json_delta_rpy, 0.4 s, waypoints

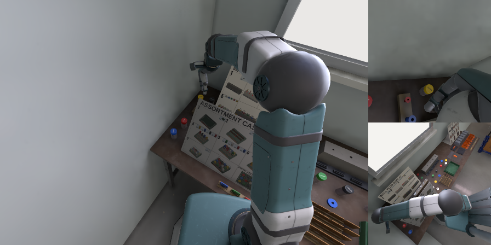R 581 222 254, -31 -12 -94, 88 35 -33, 17, tips 15 25 124, 15 69 126, 6 43 75. Base. Camera 11 189 789, 56 12 -82, 21 -98 0

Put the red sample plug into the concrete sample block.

{"arm": {"position": {"x": 50.3, "y": 17.9, "z": -158.9}, "rotation": {"roll": 1.3, "pitch": -2.9, "yaw": 0.1}, "thumb": {"thumb_x": -0.4, "thumb_y": 0.1, "thumb_z": 0.4}, "index": {"index_x": -0.2, "index_y": 0.3, "index_z": 0.0}, "middle": {"middle_x": 0.0, "middle_y": 0.0, "middle_z": 0.1}}, "base": {"forward": 0.2, "left": 0.0, "turn_left": 0.0}}
